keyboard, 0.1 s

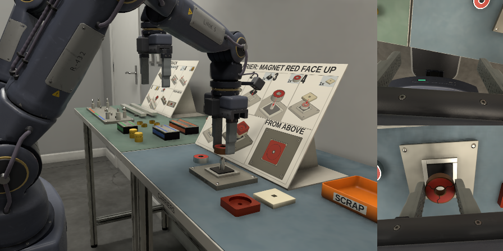R 82 199 731, 0 100 0, 48 0 -88, 41. L -91 61 887, 0 100 0, 55 0 -84, 110. Camera 275, 0 20 98, 100 -1 0

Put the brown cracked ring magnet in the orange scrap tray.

R> d1 s3 x6
